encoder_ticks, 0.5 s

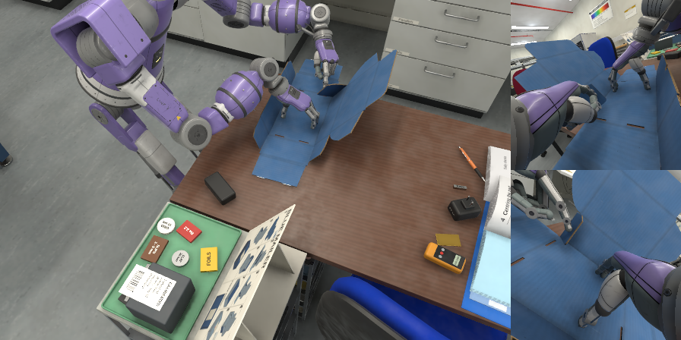R joints 57 -2 -68 92 -6 -85 60, 435 145 756, 2 0 -100, 99 16 2, 88, tips 16 -4 125, 21 99 126, 4 98 125, -12 100 121. L joints 28 36 15 82 92 -78 -61, 442 319 776, 4 -44 -90, -70 62 -34, 0, tips 33 -78 95, 30 -110 121, 5 -40 64, -10 -37 59. Torso joints 409. Base. Camera 768 -765 1771, -29 52 -80, 90 44 -4
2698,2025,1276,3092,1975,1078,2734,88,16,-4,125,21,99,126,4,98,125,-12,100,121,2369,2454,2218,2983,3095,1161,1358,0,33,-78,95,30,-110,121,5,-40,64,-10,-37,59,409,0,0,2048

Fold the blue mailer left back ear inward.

2691,2029,1269,3081,1966,1094,2743,73,19,4,126,21,99,126,6,94,126,-13,100,121,2372,2484,2245,2911,3128,1124,1298,0,33,-78,95,30,-111,121,5,-40,64,-10,-37,59,409,0,0,2048
